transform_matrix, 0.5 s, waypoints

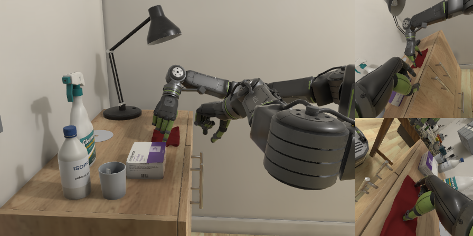R 590 -289 14, 20 0 -98, 2 100 1, 61, tips 14 -6 125, 15 96 126, 7 44 74, -9 40 66, -21 39 60. L 447 -121 91, 22 -26 -94, -60 72 -34, 10, tips 15 -29 124, 15 -64 126, 7 -44 74, -10 -40 66, -22 -39 60. Camera 484 678 405, 6 -95 -32, -100 -7 0
right matrix: -0.979 0.018 0.204 0.590 0.019 1.000 0.003 -0.289 -0.204 0.007 -0.979 0.014; gripper: 0.061; thumb: 0.014 -0.006 0.125; index: 0.015 0.096 0.126; middle: 0.007 0.044 0.074; ring: -0.009 0.040 0.066; little: -0.021 0.039 0.060
left matrix: -0.769 -0.601 0.215 0.447 -0.639 0.723 -0.263 -0.121 0.003 -0.340 -0.940 0.091; gripper: 0.010; thumb: 0.015 -0.029 0.124; index: 0.015 -0.064 0.126; middle: 0.007 -0.044 0.074; ring: -0.010 -0.040 0.066; little: -0.022 -0.039 0.060

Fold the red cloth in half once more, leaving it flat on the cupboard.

right matrix: -0.979 0.018 0.203 0.590 0.019 1.000 0.004 -0.289 -0.203 0.008 -0.979 0.011; gripper: 0.020; thumb: 0.016 0.022 0.124; index: 0.016 0.068 0.124; middle: 0.007 0.044 0.069; ring: -0.010 0.040 0.061; little: -0.020 0.040 0.054
left matrix: -0.766 -0.605 0.217 0.448 -0.642 0.720 -0.262 -0.121 0.002 -0.340 -0.940 0.091; thumb: 0.015 -0.029 0.125
